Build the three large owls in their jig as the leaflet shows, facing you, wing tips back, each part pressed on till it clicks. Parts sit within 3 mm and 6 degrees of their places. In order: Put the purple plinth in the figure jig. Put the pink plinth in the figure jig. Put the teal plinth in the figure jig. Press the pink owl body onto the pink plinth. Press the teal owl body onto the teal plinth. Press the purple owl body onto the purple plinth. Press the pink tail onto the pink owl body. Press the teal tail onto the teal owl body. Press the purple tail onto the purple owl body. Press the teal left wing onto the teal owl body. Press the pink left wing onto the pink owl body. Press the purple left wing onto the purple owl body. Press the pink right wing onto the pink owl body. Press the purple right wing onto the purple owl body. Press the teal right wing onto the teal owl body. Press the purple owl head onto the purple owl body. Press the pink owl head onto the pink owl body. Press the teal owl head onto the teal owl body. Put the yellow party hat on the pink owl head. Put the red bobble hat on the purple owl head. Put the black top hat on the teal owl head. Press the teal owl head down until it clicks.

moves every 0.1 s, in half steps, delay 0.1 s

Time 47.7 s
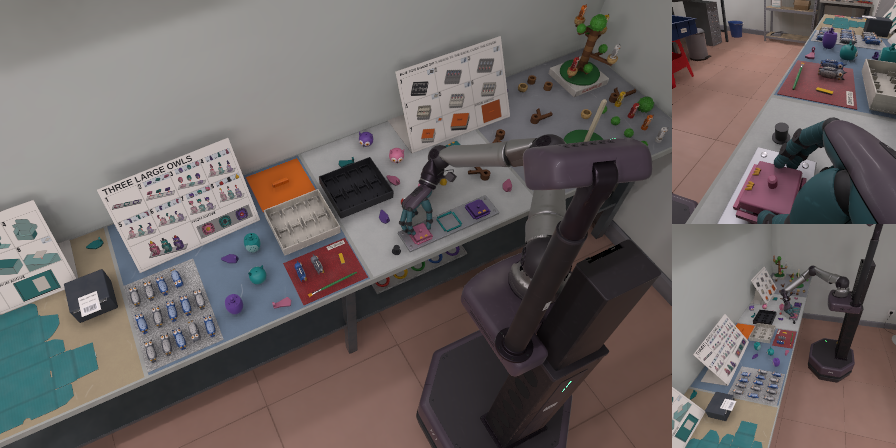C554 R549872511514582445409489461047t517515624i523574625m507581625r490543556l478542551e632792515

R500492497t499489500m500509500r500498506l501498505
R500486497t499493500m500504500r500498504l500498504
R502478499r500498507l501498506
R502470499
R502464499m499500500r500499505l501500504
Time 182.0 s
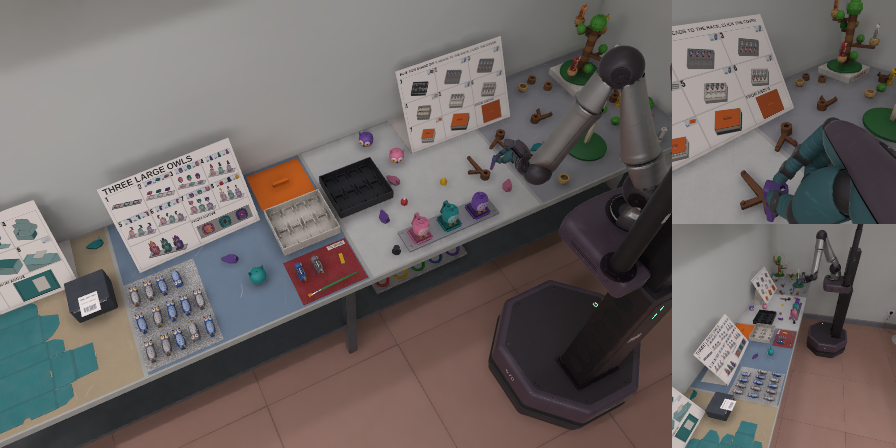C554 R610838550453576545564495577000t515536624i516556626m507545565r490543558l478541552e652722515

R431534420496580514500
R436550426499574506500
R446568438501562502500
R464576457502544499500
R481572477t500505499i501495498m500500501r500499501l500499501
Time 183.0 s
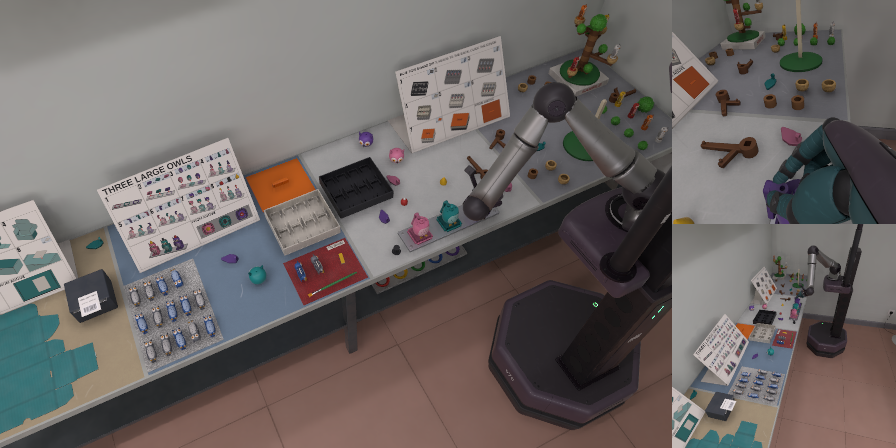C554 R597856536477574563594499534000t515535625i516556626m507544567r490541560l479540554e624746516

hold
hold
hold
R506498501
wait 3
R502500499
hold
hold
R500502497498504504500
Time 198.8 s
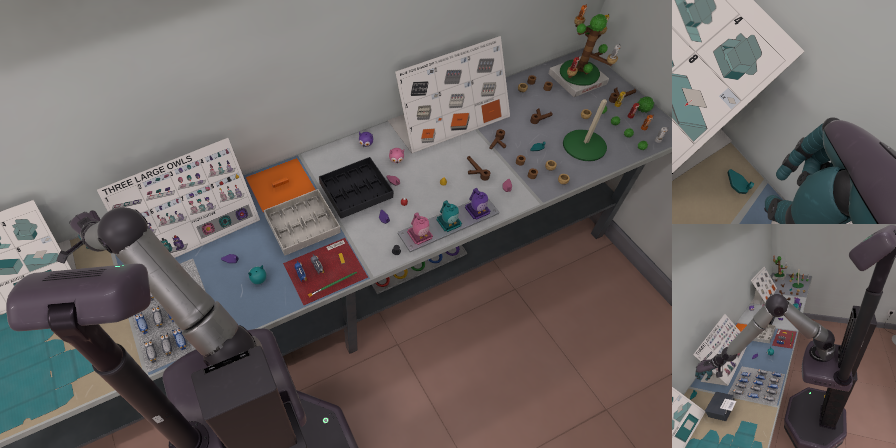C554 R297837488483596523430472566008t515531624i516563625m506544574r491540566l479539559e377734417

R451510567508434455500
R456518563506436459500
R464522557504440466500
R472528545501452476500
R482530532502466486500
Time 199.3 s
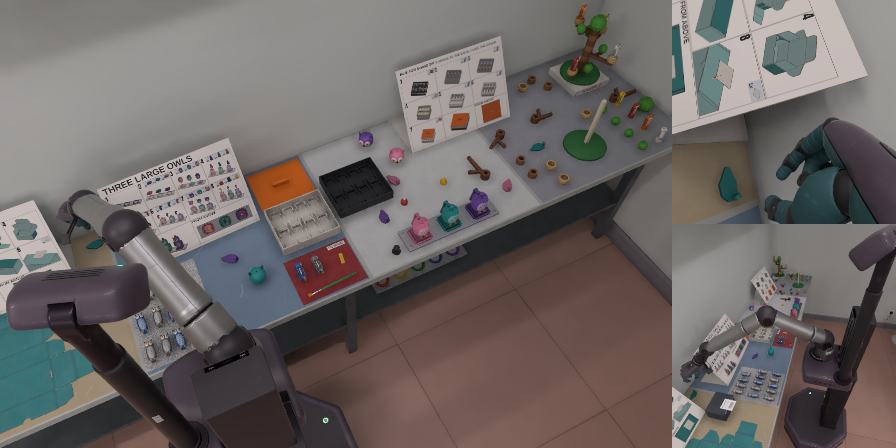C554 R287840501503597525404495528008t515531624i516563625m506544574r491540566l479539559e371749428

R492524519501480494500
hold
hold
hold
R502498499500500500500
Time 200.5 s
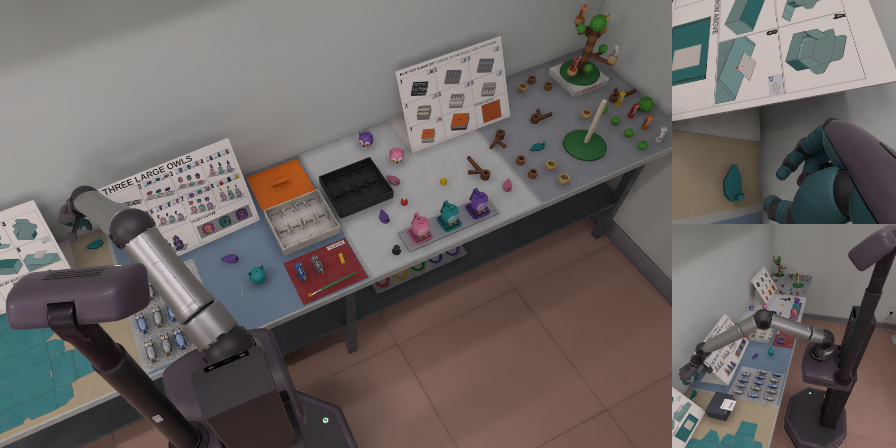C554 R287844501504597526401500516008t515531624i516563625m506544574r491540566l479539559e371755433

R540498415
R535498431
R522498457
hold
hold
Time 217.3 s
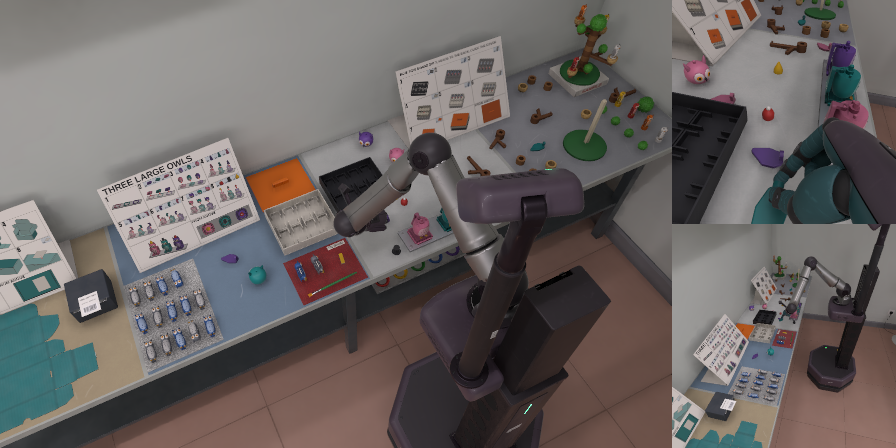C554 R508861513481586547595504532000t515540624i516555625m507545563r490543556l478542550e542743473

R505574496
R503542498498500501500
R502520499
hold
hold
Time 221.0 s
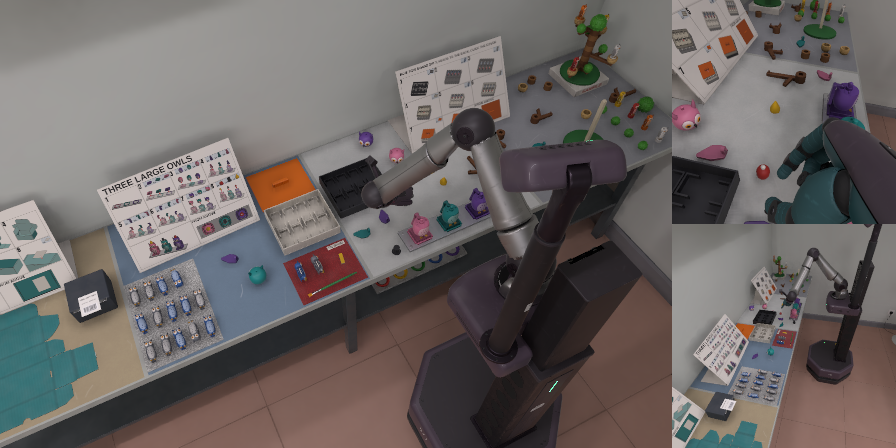C554 R533846532481586546595504532010t515529624i515564625m506544574r490540566l479539559e573735488

B515433501
B514433501
B514436500
B513440501
B511447501
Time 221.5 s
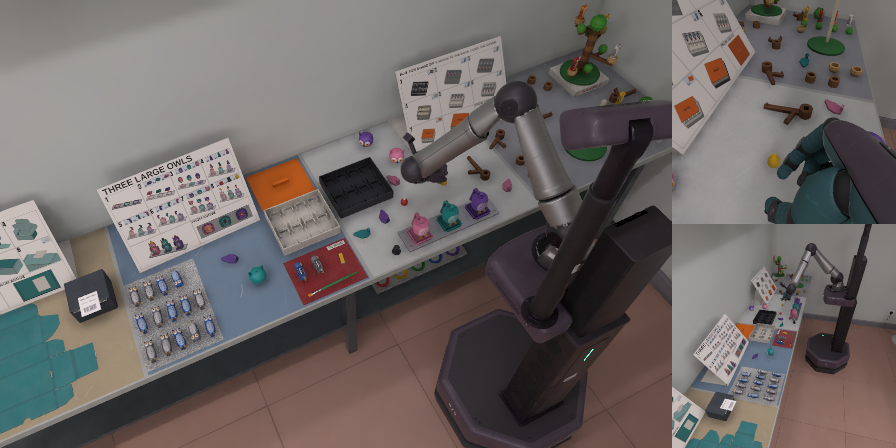C554 R558846551480586546595504532010t515529624i515564625m506544574r490540566l479539559e596735505

B509455501
B507464500
B506474500
B503485500
hold
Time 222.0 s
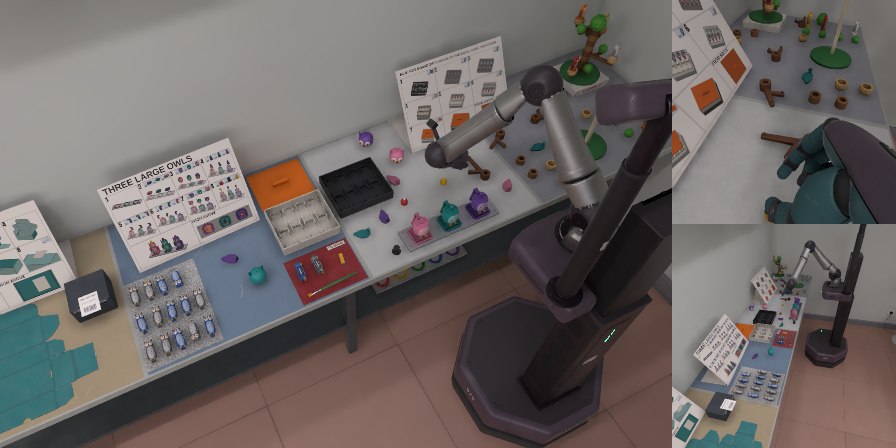C554 R575846563480586546595505532010t515529624i515564625m506544574r490540566l479539559e615735519

hold
hold
hold
hold
hold
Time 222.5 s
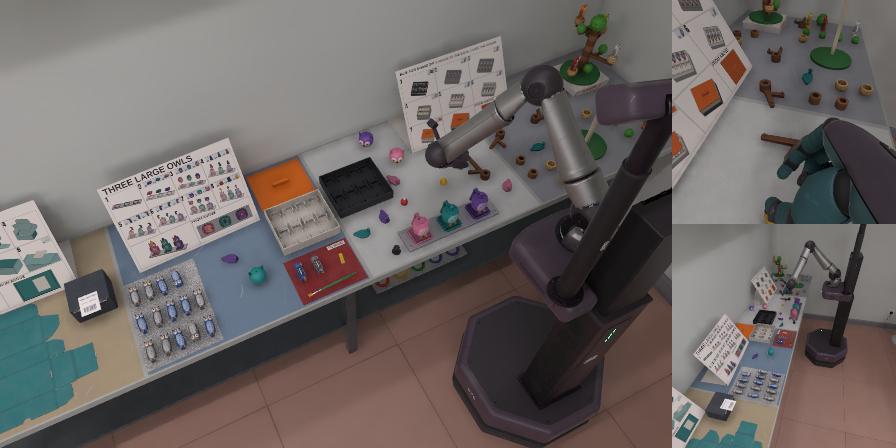C554 R574846563480586546595504532010t515529624i515564625m506544574r490540566l479539559e615735519

hold
R499486496498488504500
R494474492496476511500
R487468487494456518500
R484470482495442522500
R478476479497428525500
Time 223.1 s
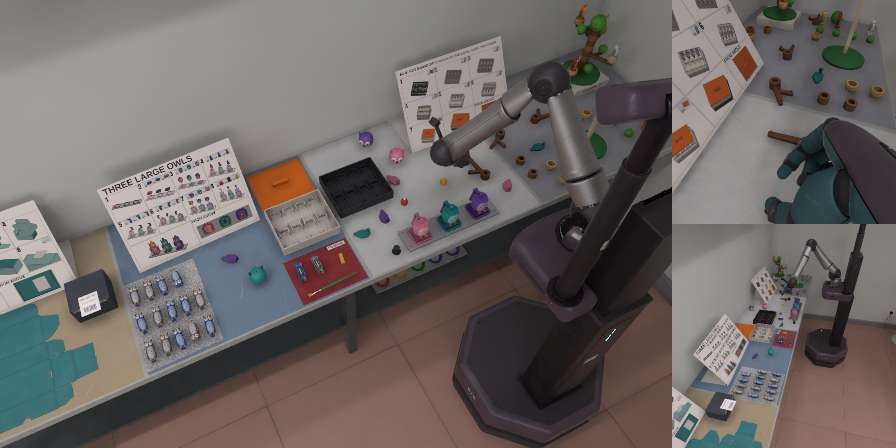C554 R573843562472586542590509542010t515529624i515564625m506544574r490540566l479539559e619731517

R474482477503420526500
R472486474509418524500
R470490472515416519500
R469492471522418515500e544500516
R468494469530418512500e547516540
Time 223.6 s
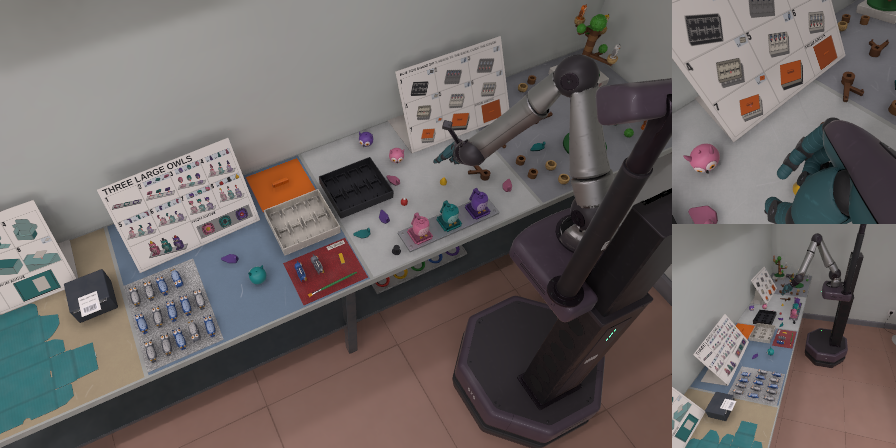C554 R566840557441578520554519582010t515529624i515564625m506544574r490540566l479539559e631723512

R465494469537422509500e544530555
R462492469543424506500
R459492468549428504500
R458494467555432502500
R458494467561436500500
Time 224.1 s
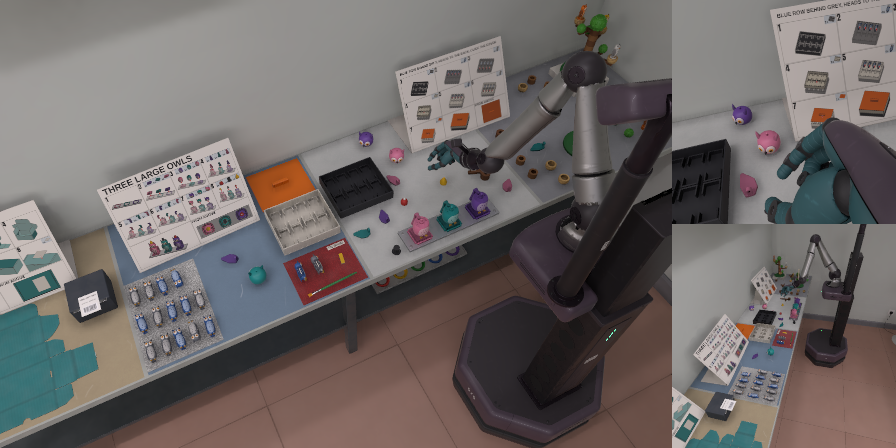C554 R558838551432573504502496600010t515529624i515564625m506544574r490540566l479539559e638727521

R458496467566442499500
R460496466569446496500
R460496466571450492500
R461496464574454490500
R461498464577458487500
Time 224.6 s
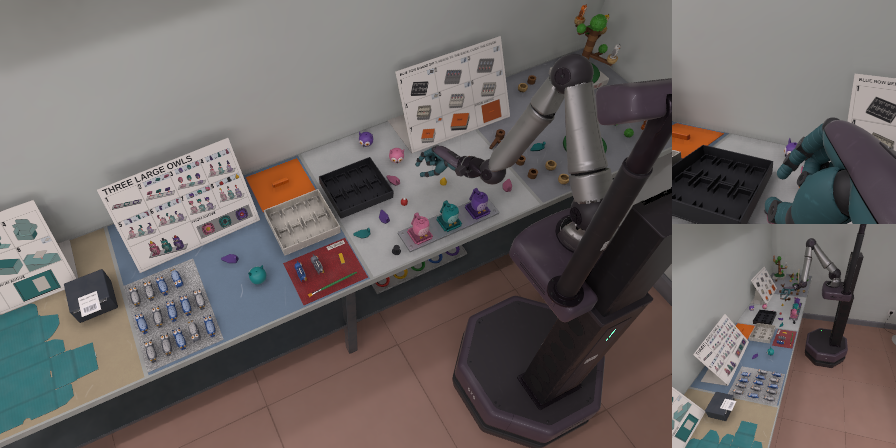C554 R550838544432573509462455581010t515529624i515564625m506544574r490540566l479539559e633735528

R461500464577460487500
R461500464578462486500
R463500466578464486500
R463500466578464486500
R464504465577464485500
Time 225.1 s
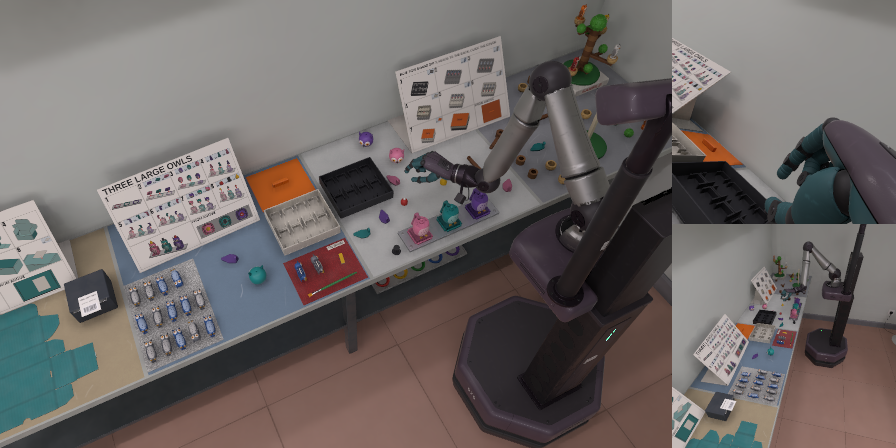C554 R541838537434568531438427527010t515529624i515564625m506544574r490540566l479539559e619740526

R464504465577462485500
R464506467577462485500
R464506467576460483500
R465508469573456483500
R465510469572454481500
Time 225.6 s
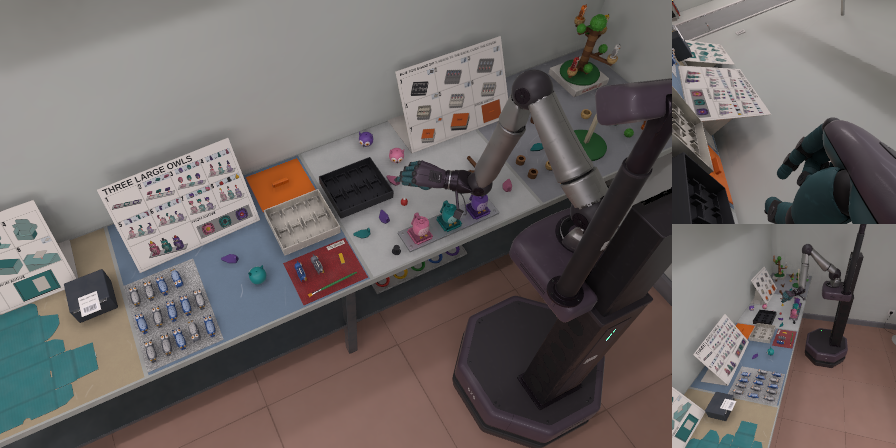C554 R533838531430554546430435470010t515529624i515564625m506544574r490540566l479539559e608741520

R466510471569448484500
R465512472566444483500
R466514473560440483500
R466516473556438481500
R466518476551432480500
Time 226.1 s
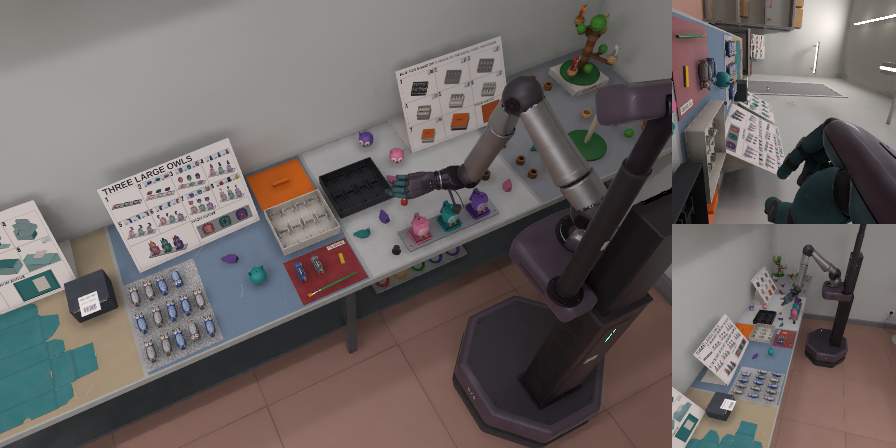C554 R525840526420543542443465426010t515529624i515564625m506544574r490540566l479539559e603741515

R464520477545428480500
R463524479538424480500
R463528479531422481500
R463538479522420480500
R462548481514418479500
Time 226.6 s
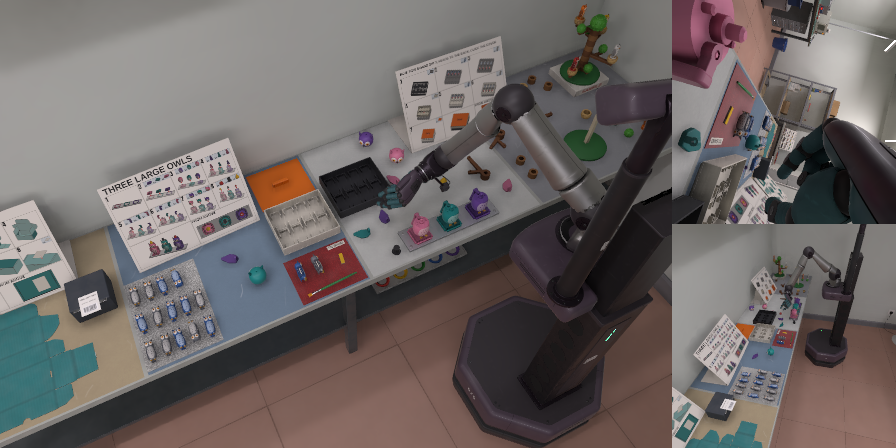C554 R516846519411545508491499400010t515529624i515564625m506544574r490540566l479539559e594745511

R465566482507422479500
R469580484501432482500
R480584488499450486500
R488576492498468491500
R496550495499484496500
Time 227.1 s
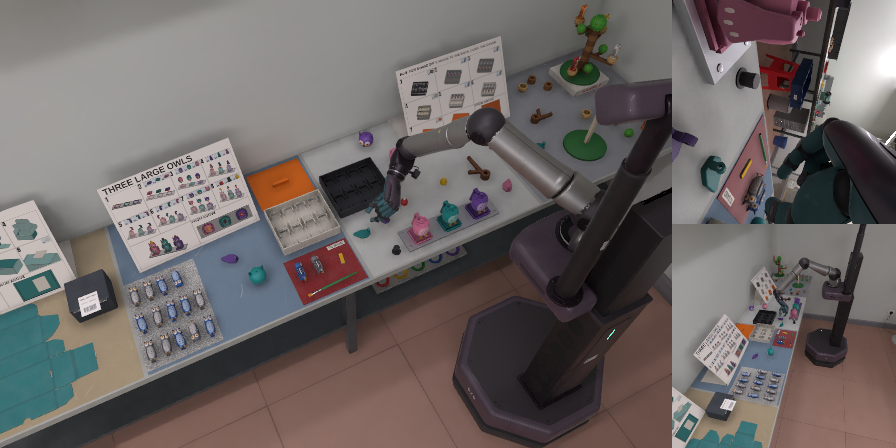C554 R510860515423556469538501407010t515529624i515564625m506544574r490540566l479539559e582768513

R500526497
hold
hold
hold
R500514500
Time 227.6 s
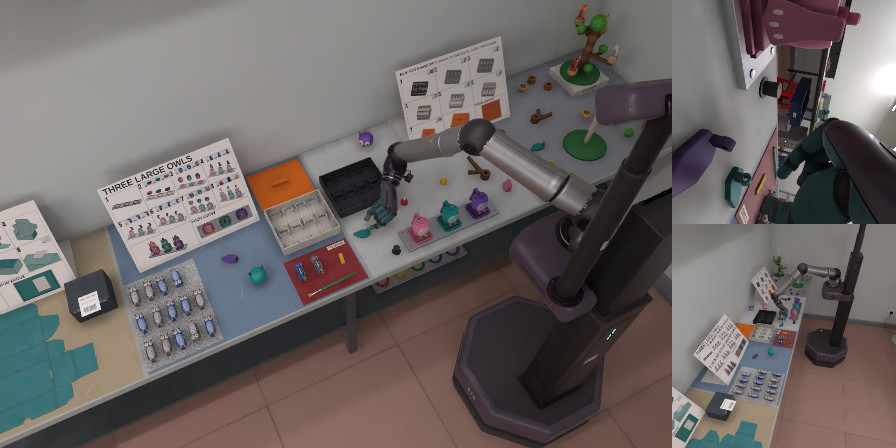C554 R509865514426557465542500409010t515529624i515564625m506544574r490540566l479539559e581772513

R500528500
R500536500
R500532500
R502526499
R502524499
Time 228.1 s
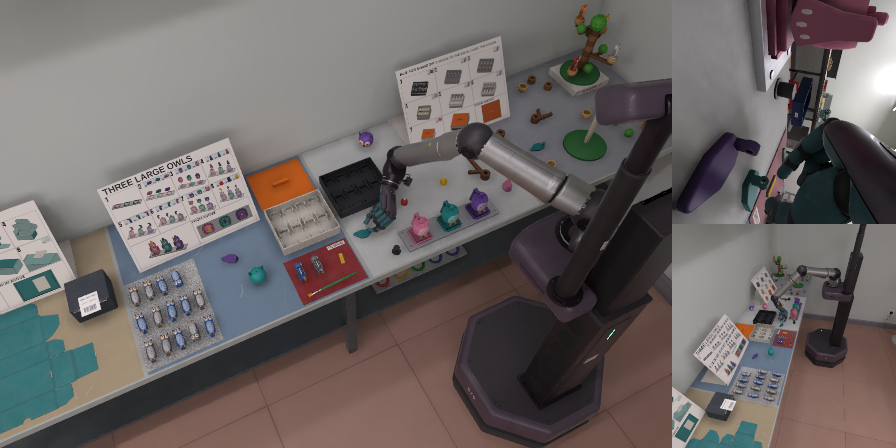C554 R509871514426557465542500409010t515529624i515564625m506544574r490540566l479539559e580777514

R502522499
R502520499
R503516498
hold
hold
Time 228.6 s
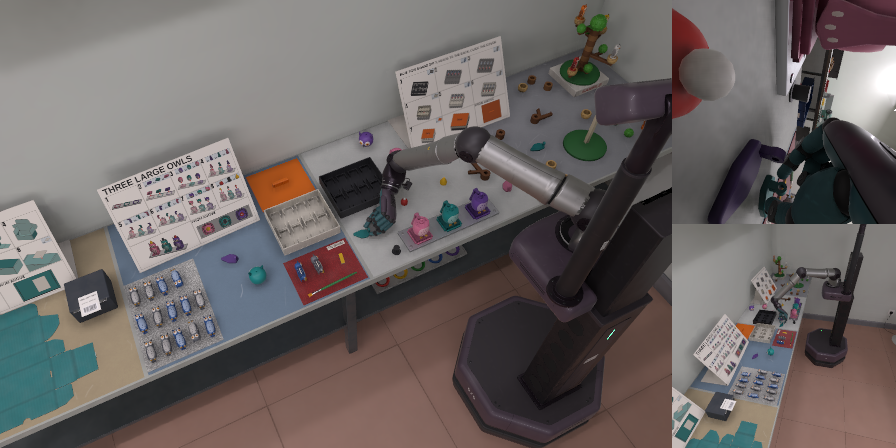C554 R509875514426557465542500409010t515529624i515564625m506544574r490540566l479539559e580781514

R503498500
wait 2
Rt500505500i500497500
hold
Ri500497500
Rt500504500i500496500
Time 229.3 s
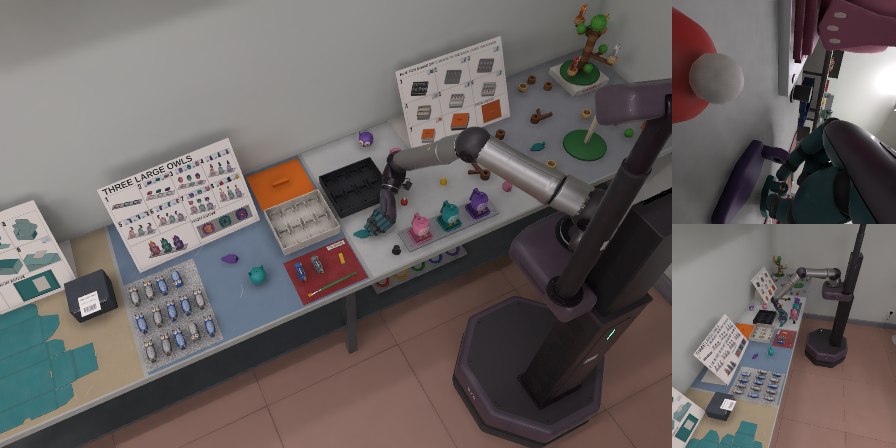C554 R509876514426557466542500409005t515533624i515562625m506544574r490540566l479539559e580781514

Rt500504500
Rt500504500i500496500
Rt500505500i500496500
Rt500501500i500498500
Rt501505498i501496498
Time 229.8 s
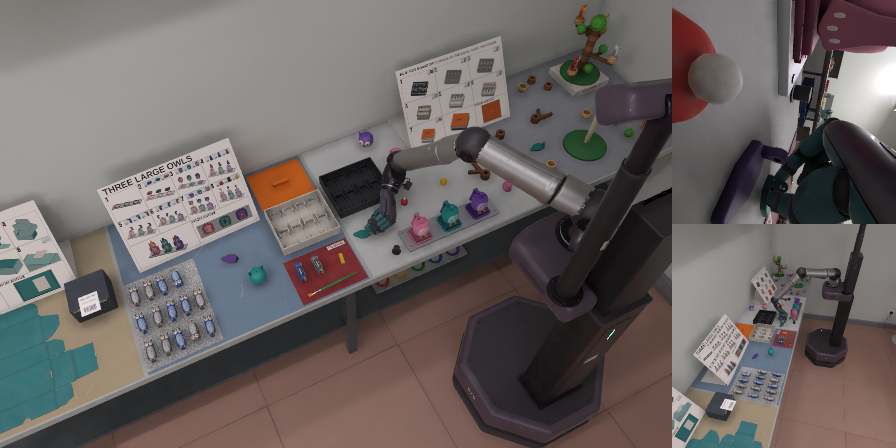C554 R509876514426557466542500409000t515536625i516559626m506544574r490540566l479539559e580781514

Rt501509497i501491497m500500497r500500497l500500498
Rt502512496i502489496
Rt501509497i502491497m500500497r500500497l501500497
R502498499t501506498i501494498m500500497r500500497
R502494499t501505498i501495498m500500497l501501498
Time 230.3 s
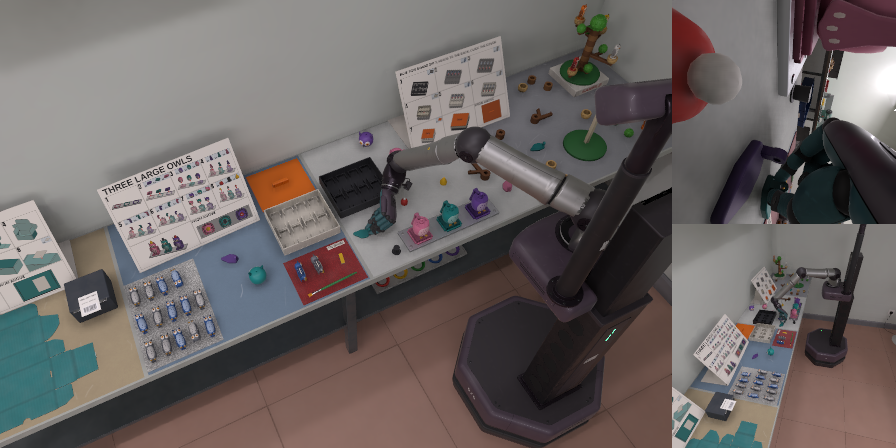C554 R509876514426557465542500409000t515537624i516559625m507544570r490540562l479539556e580781514

R502488499m500500497r500501497l500500498
R502478499m500500497l500501498
R502466499
R502454499t500505499i500496499
R502448499
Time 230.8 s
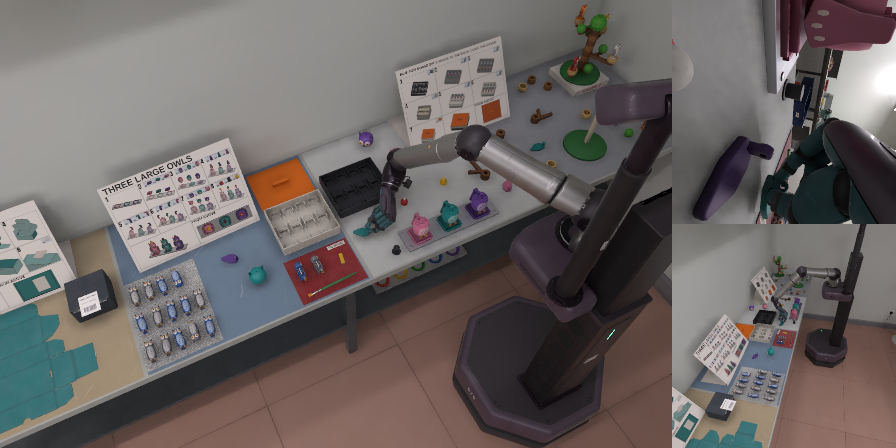C554 R509872514426557466542500409000t515537624i516559625m507544567r490541559l479540554e580779514

R503450500
R504462499
hold
hold
hold
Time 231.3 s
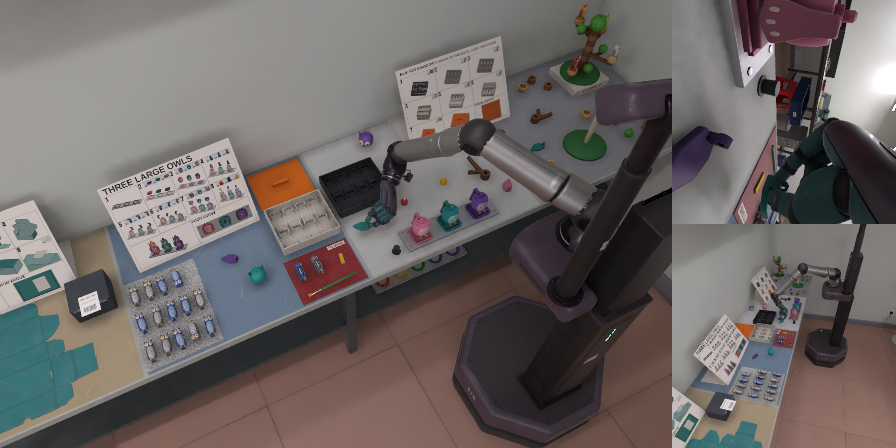C554 R509865514426557466542500409000t515537624i516559625m507544567r490541559l479540554e581772513

hold
R504472499502500499500
R507442499505500496500t501503499m500500501
R518408501516500488500r500500501
R533390499527500479500t500503499l500500501
R550390499541502468500
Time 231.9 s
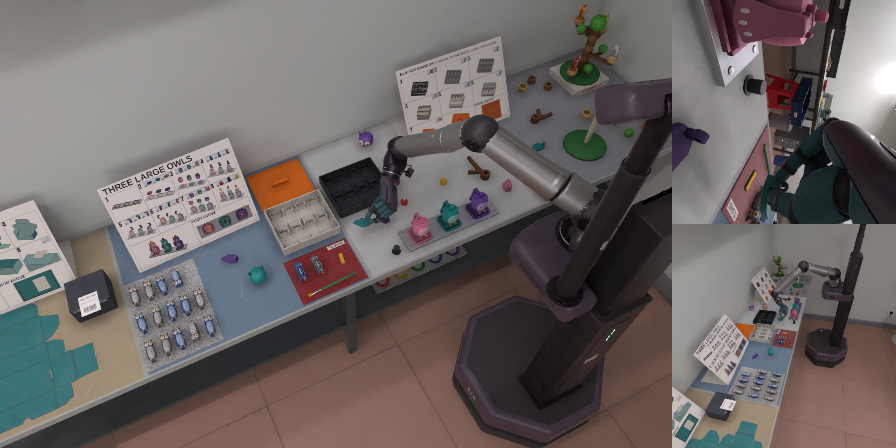C554 R510858514427560467542502409000t515537624i516559625m507544567r490541559l479540554e582765510

R563400499552506459500
R574420500558508454500
R581436502561512449500t501504499
R587452503559514446500t501505499i501495499
R591464502558518444500t501506498i501494498r500501499l501500499
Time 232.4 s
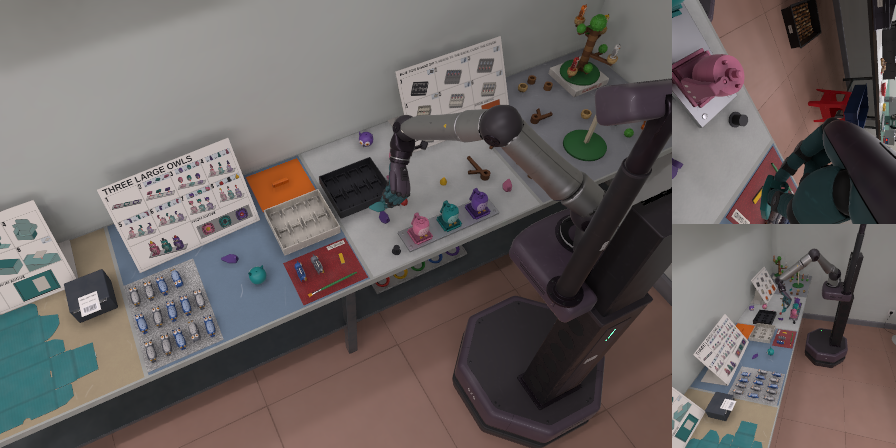C554 R524839516449586499542523412000t515537624i516559625m507544567r490541560l478540555e588737485

R597476502552522441500t500506498m500500499
R601484504547524440500i501493498r500501498l500500498
R609494508536526436500m500500498
R614500512525528434500e467530442
R619510515509526431500e451552467
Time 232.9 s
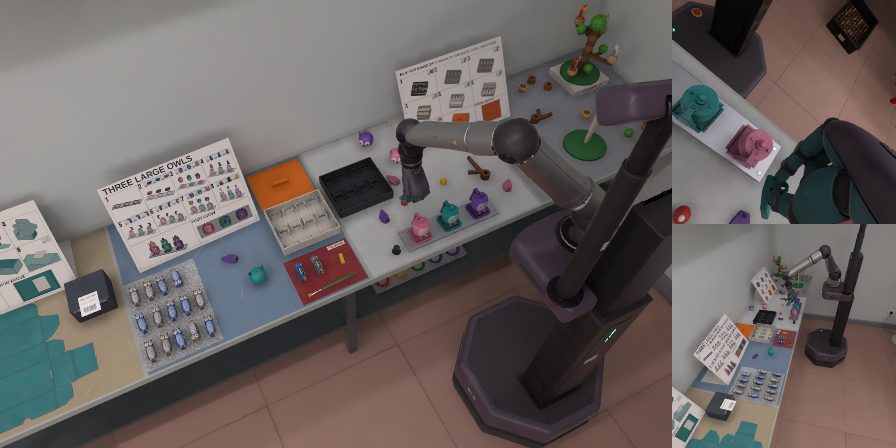C554 R546836518489594533541534415000t514537624i516559625m507544566r490542558l478540553e588734468

R621518517496524431500e438574483
R619532518485520433500e433588515
R613546517477516436500e436596538
R592568516476512447500e441598552
R570584511479508461500
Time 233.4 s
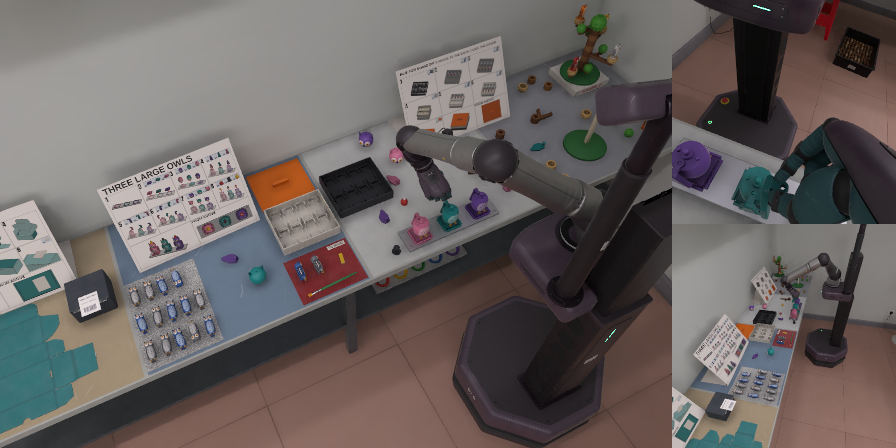C554 R568840521533590528539514409000t514537624i516558625m507544565r490542558l478540553e578746468

R541584506t501505499i500496499
R521570501m500500501r500500501l501500501
R509544498498500497500m500500502
Rt501504499r500499502
hold
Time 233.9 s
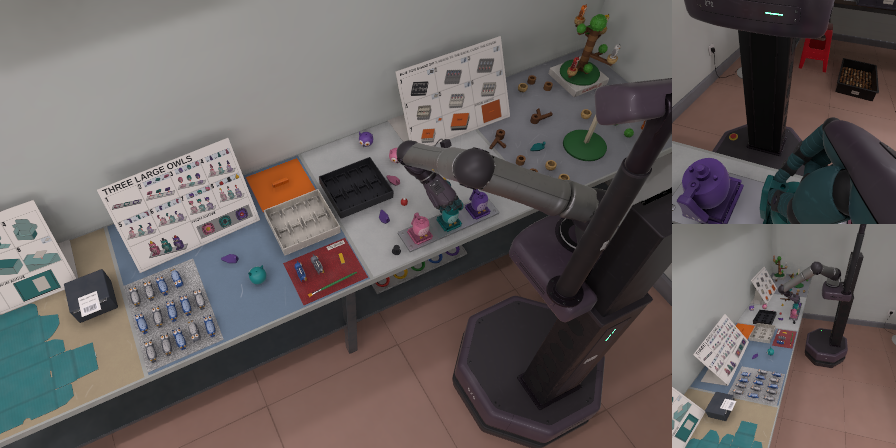C554 R578855522549585519537499407000t515538624i516559626m507544566r490542559l479540554e571760475

hold
hold
R500504503498498494500
R498508504494496489500
R498510504494496489500t500505498i501495498
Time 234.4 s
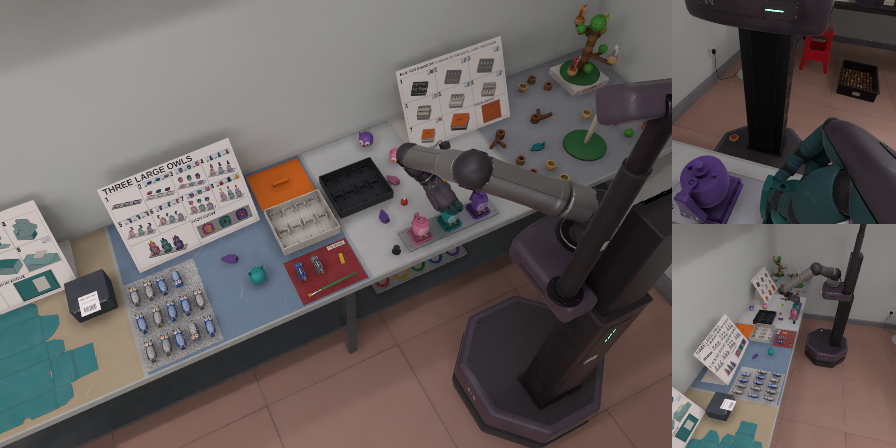C554 R578856522550584518538497407000t515537624i516559626m507544567r490541560l479540554e571761475

R500508503r500500499
R503506500
R503506498t501505499
hold
hold
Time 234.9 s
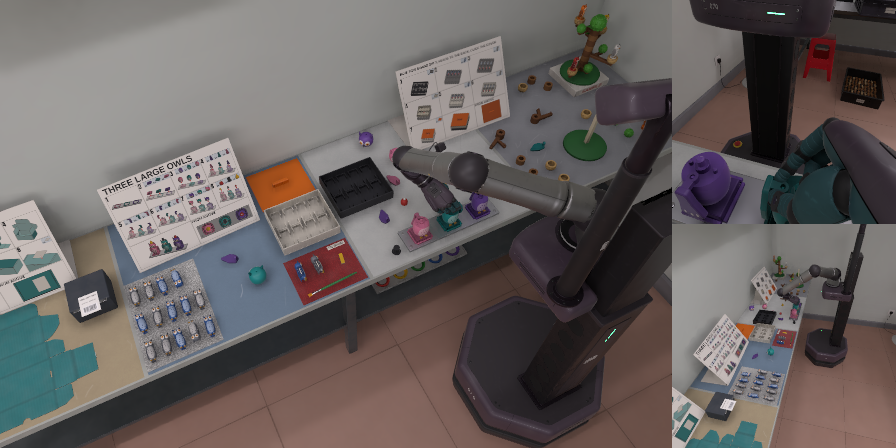C554 R577858523553583517539494408000t515537624i516559625m507544567r490541560l479540554e569765477

Rt500506498i501494498m500500499
R504502499t500508498i501493498m500500498r500501499l500500499
Rt500509497i501492497m500500497r500501498l500501498
Rt500510497i501490497
Rt500511496i501489496m500501498r499501498
Ri502488496r499501498l500501499
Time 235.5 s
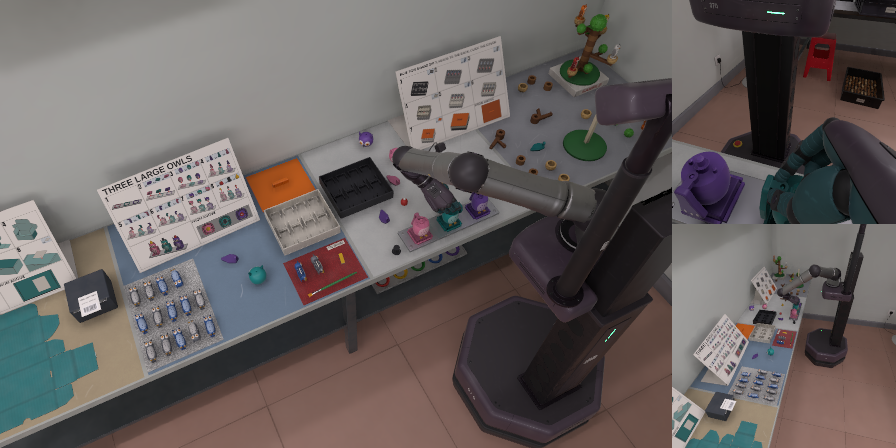C554 R578858523553583517539494408000t515538624i516559625m507544565r490542558l479541552e569765477

Rt500506498i501494498r500500499
R503500498t500500501i500500499m500499501r501499501l500500501
R505498496504500499500t500498500i500502500l500499501
R508496497511504501500t500496500i500504500r500500501
R509496495514504502500
R508496497
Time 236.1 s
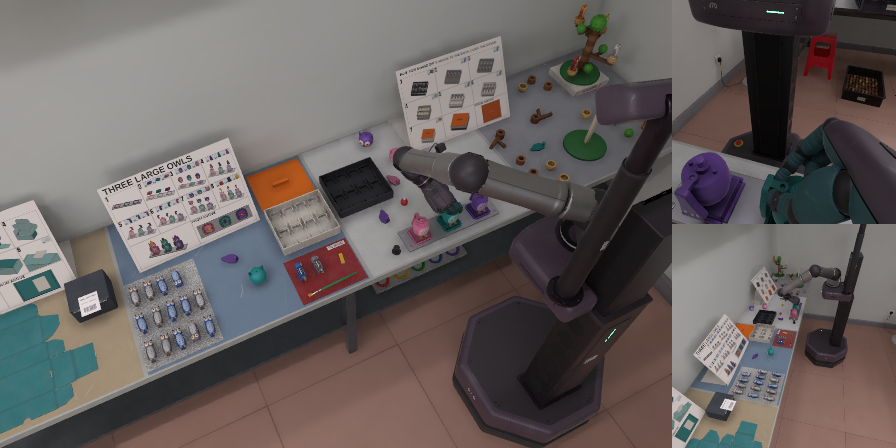C554 R578857523553582519538497408003t515535624i516562625m507544565r491542558l478541552e569764475

Rt500497500i500499500m500500501r500500501l501500501
Rm500500502r500500502l500500502
Rm500498504l501498505
Rm500497505r500500502
Ri499500500r500500502l500500503
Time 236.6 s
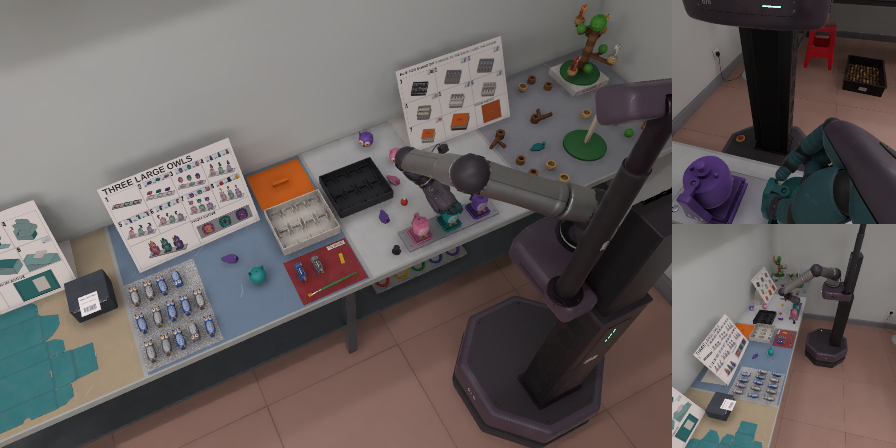C554 R578857522553582522537500407006t515532624i516562625m507544567r490542560l478540555e569764474

Rt500505500i500496500m499501506r500498506l500500503
R502498499500502500500
R502498499500504500500t500505500i501496500
Rt500505500i501495500
Rt500501500
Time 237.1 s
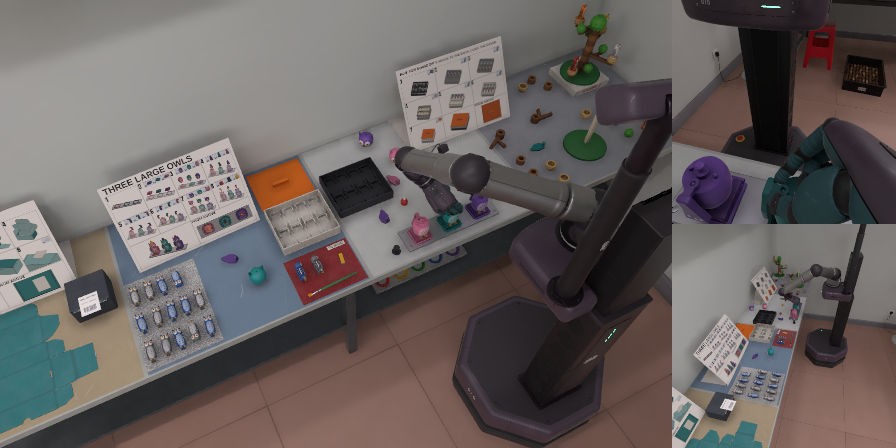C554 R578857522553582521536500407000t515535625i516558626m506543574r490540566l479539559e569764475

R504500499i500496500
R504502499t500506498i500495498m500500499r500500499
R503504500t501512496i501491496m500500497r500500497l500500498
R503504500t501516495i502488495l501500497
R502504499t501511496i501493497m500500497r500500497
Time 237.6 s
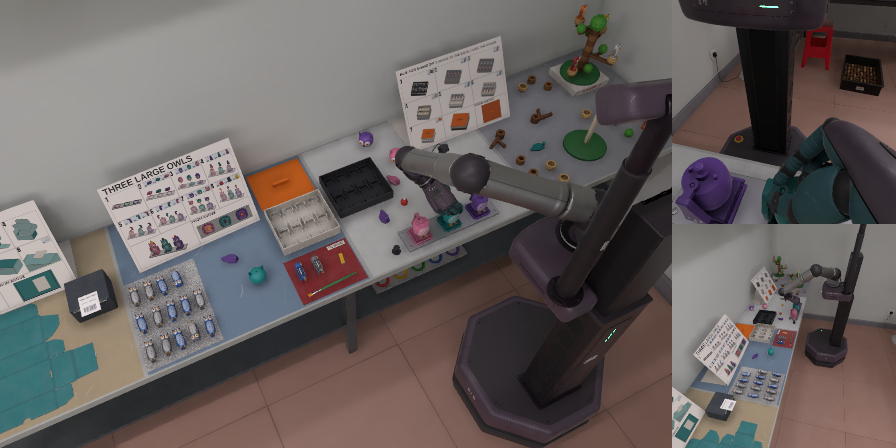C554 R578857522554582521536500407000t515537624i516556625m506543573r490540564l478539558e569764475

R502504499t501506498i501495498m500500497r500500497l501501497
Rt500507498i501494498m500500497
Rt500508498i501492498m500500497r500500497l500500498
Rt500510497i501491497m500500497r500500497l500500498
Rt501511496i502490496m500500497l500500498
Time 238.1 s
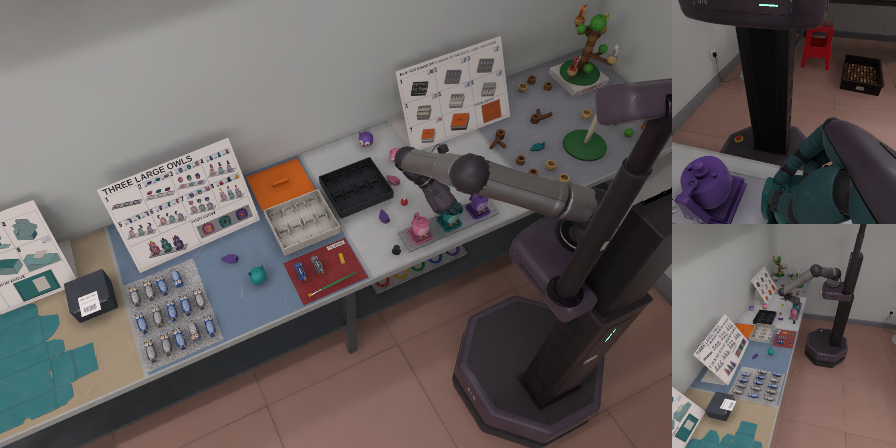C554 R578858522554582521536500407000t515537624i516557625m506543569r491540561l479540555e569764475

Rt501513496i502488496m500500497r499501498l500501498
Rm500500497l500501498
R504502499t500506498i501494498m500500499l500500499
R504500499t499500500i500500499m500500502r501499501l500499501
R504496499t500498500i500502500m500500502
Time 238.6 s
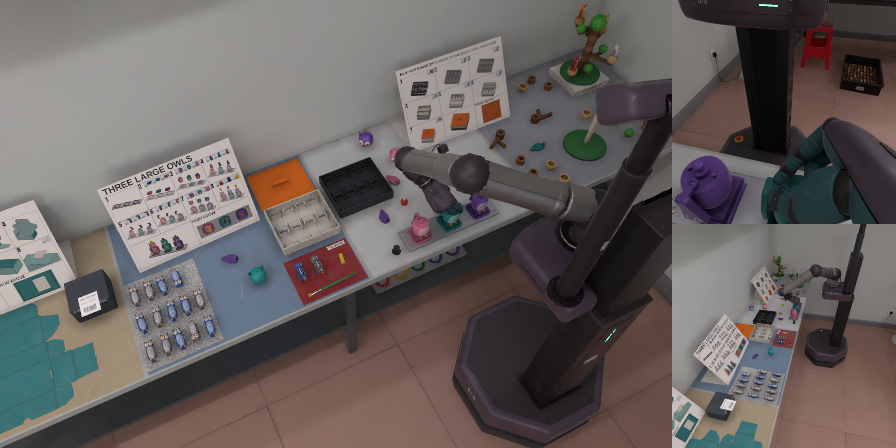C554 R578858522554582521536500407000t516537624i516557625m506544565r490541558l478541552e569764475

R504492499t500496500i499504500
R504490499t500496500i499504500
hold
R502494499
Rt500499500m500500502r500500502l500500502
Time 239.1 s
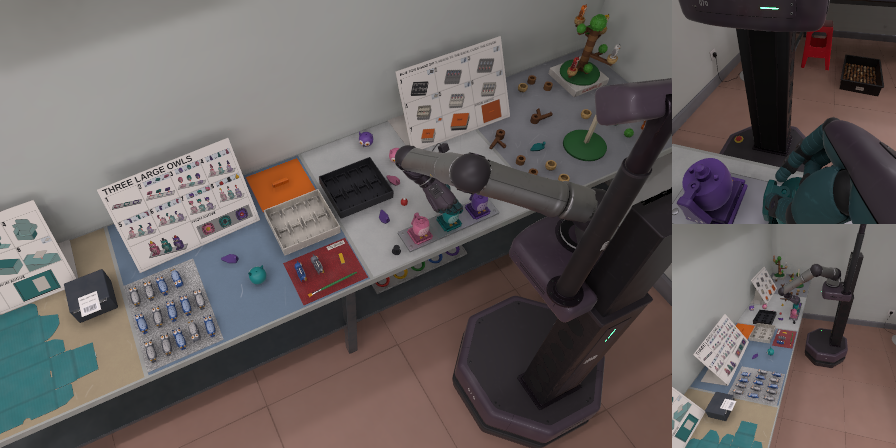C554 R579857522554582521536500407005t515533624i516561625m506544567r491539559l478540553e570763475

Rm500500505r499500504l500500503
Rm500500505r499500503l500500503
R503494500t500497500i500502500m500500505l500500503
R503472500m500500502r500500502
R503448500m500500502r500500502
R502434499r500500502l501500501
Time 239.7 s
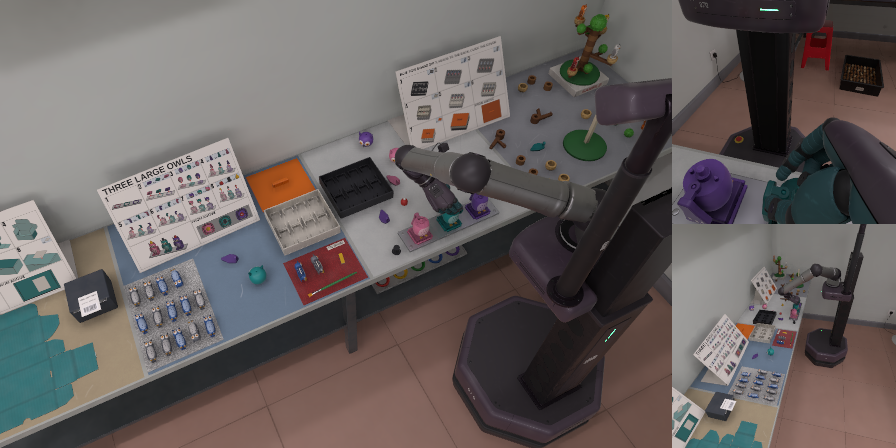C554 R578854522554582521536500407009t515530624i516563625m506543573r490539563l478540558e570761474

R503434498r500500502l501500501
R503454498
Rr500501501l500499501
Rr500501501
hold
